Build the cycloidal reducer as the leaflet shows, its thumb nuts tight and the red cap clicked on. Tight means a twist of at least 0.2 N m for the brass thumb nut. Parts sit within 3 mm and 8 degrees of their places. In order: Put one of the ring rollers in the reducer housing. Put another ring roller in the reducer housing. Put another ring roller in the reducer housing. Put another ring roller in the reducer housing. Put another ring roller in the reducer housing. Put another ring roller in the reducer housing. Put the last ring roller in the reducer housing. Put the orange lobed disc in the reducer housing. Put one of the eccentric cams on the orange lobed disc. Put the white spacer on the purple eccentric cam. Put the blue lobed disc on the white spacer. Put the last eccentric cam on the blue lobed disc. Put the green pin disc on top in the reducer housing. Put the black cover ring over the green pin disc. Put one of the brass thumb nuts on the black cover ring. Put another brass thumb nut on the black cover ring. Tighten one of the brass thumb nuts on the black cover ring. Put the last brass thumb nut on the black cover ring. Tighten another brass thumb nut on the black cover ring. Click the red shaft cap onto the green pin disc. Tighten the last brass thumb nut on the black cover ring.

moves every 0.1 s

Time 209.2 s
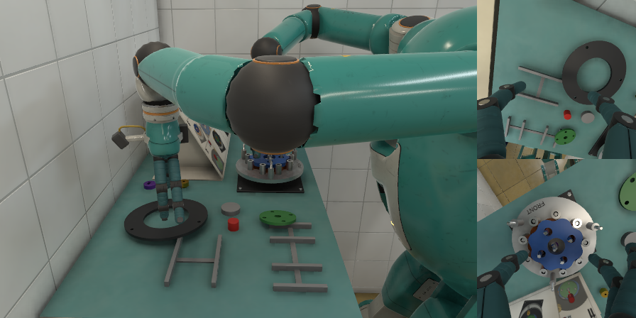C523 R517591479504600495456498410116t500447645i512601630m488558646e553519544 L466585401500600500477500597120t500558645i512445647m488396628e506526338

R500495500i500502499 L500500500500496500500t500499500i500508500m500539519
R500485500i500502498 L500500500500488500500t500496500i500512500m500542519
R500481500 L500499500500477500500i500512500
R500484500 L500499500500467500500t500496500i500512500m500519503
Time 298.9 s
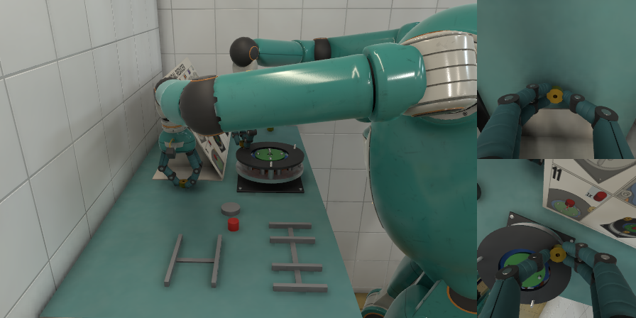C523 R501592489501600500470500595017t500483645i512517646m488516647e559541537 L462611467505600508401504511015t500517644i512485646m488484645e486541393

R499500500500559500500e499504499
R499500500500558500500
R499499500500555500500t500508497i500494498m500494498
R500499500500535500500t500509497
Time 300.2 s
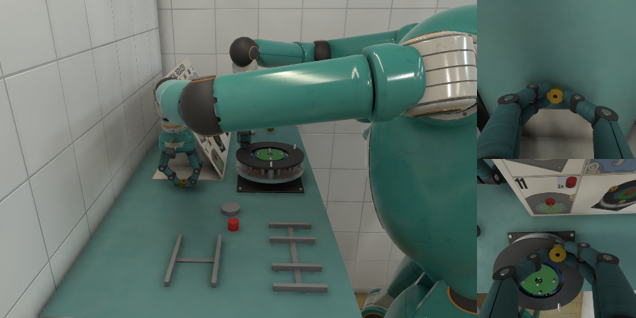C523 R501592489501600500491500600023t500479645i512520646m488519647e558543536 L462611467505600508401504511015t500517644i512485646m488484645e486541393

R501500500500445500500m500502500
R501499500500445500500t500499500i500501500m500502500
R501501501500445500500
R500500501500445500500t500499500
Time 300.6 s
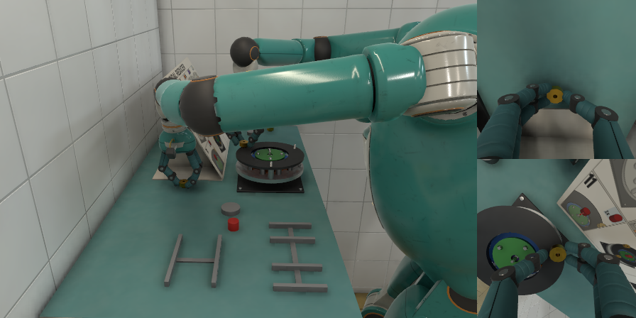C523 R502592489500600501420500560026t500478645i512521646m488521647e559540537 L462611467505600508401504511015t500517644i512485646m488484645e486541393

R500500501500445500500
R500500501500446500500e501493503
R500500501500446500500
R500500501500445500500
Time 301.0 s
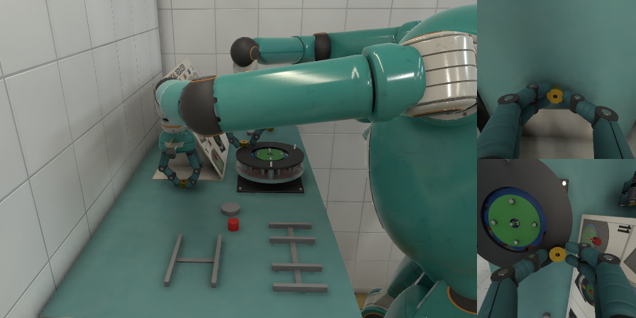C523 R502592490500600501402500482027t500478645i512521646m488521647e559538538 L462611467505600508401504511015t500517644i512485646m488484645e486541393

R500500501500445500500
R500500501500445500500
R500500500500446500500
R499500500500446500500e500494500 Lt500481492i500512496
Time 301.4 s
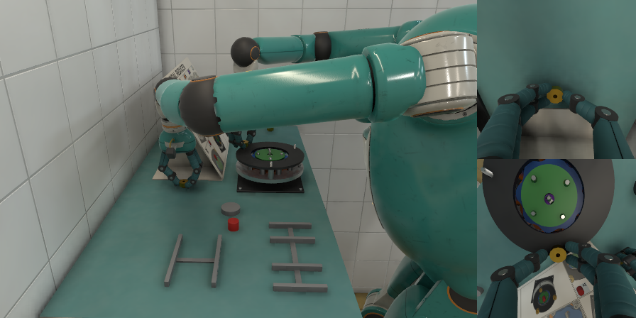C523 R502592490499600500447500415027t500478645i512521646m488521647e559537538 L462611467505600508401504511015t500517644i512485646m488484645e486541393

R499499501500445499500
R499499501500445500500
R499501500500446500500
R499500500500446500500
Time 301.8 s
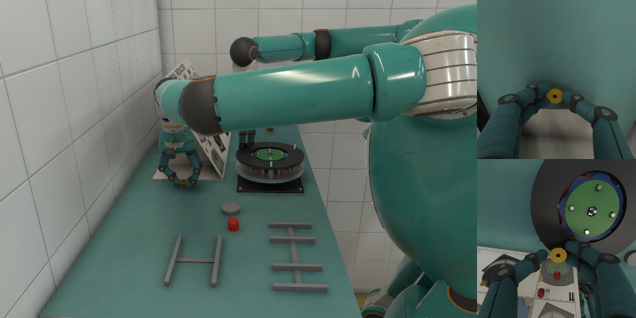C523 R501592490500600500527500404027t500478645i512521646m488521647e559535538 L462611467505600508401504511015t500516644i512484646m488484645e486541393

R499500499500445500500
R499500499500445500500e499494500
R499500499500445500500
R500500500500446500500
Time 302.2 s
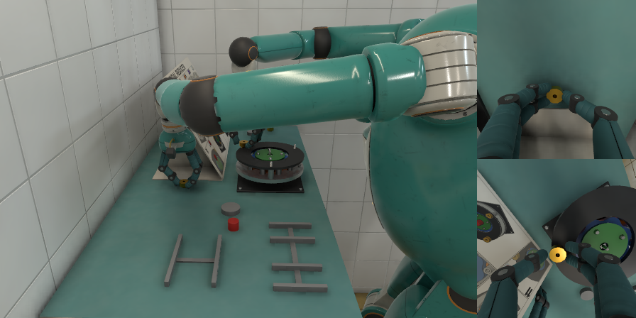C523 R501592490500600499589500455027t500478645i512521646m488521647e558533538 L462611467505600508401504511015t500516644i512484646m488484645e486541393

R500500500500446500500
R500499500500445500500
R500499499500445500500
R500500499500449500500e499495500 Li500514495m500515495
